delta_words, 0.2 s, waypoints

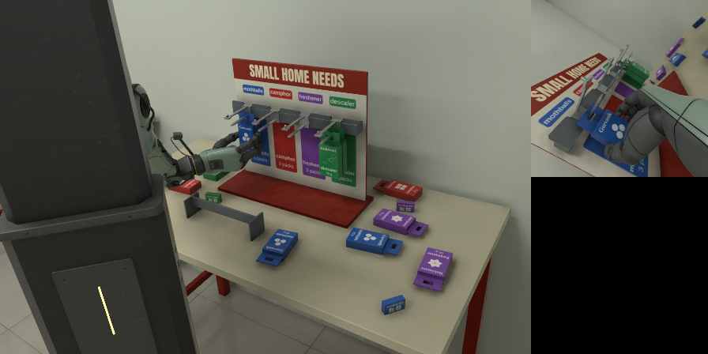R -108 596 1372, 57 -10 82, 82 2 -57, 52, tips 21 19 149, 31 90 150, 8 90 150, -13 52 68. Base. Camera 1522, -4 47 88, 100 9 0

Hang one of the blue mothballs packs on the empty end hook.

R right 0 close 14t500501500i500499500m500499500r500499500 B500500500
